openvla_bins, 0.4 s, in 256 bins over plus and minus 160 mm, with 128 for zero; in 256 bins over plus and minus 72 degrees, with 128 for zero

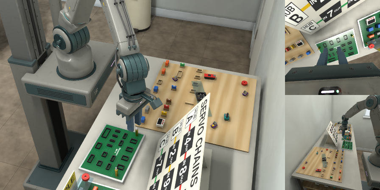R -26 92 1111, 0 74 67, -60 53 -59, 26. Base. Camera 1835, 0 -74 -67

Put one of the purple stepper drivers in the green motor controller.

171 98 201 128 162 159 60 128 128 128
